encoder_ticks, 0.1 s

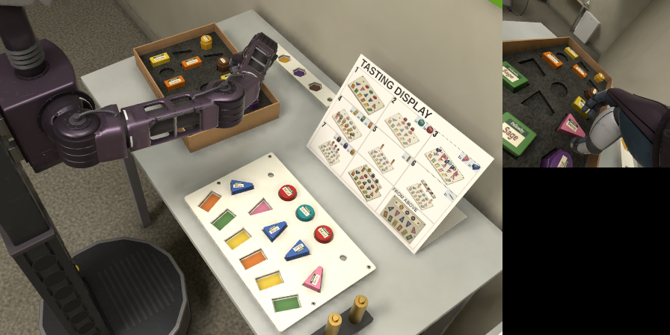R joints 83 13 -95 55 118 -56 -54, 580 48 89, -1 0 -100, 8 100 0, 46, tips 12 10 104, 20 69 105, 5 69 105, -8 34 56, -18 33 50. Torso joints 702. Base. Camera -32 -921 1119, 35 52 -78, 83 -55 0
2998,2194,966,2673,3394,1410,1435,46,12,10,104,20,69,105,5,69,105,-8,34,56,-18,33,50,702,0,0,2048

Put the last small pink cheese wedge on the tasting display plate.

2979,2159,973,2623,3388,1413,1415,46,12,10,104,20,69,105,5,69,105,-8,34,56,-17,32,50,702,0,0,2048
